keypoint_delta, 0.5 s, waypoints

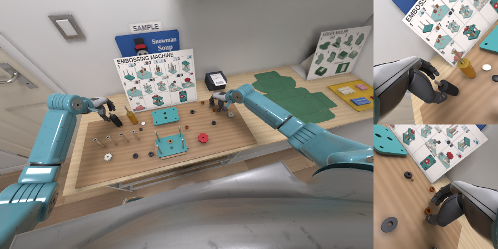R 170 572 483, -2 100 2, -52 -3 85, 36, tips 15 21 124, 24 72 125, 7 72 126. L -387 504 380, 0 100 0, 9 0 -100, 50, tips 15 -15 124, 24 -80 126, 6 -79 125. Base. Camera 624, 0 85 53, 100 0 0

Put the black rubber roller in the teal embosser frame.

R501514501496500508504500495t501508499i500497500m500496499 L500500500500500496500500505t501500500i500501500m500500500 B500500500
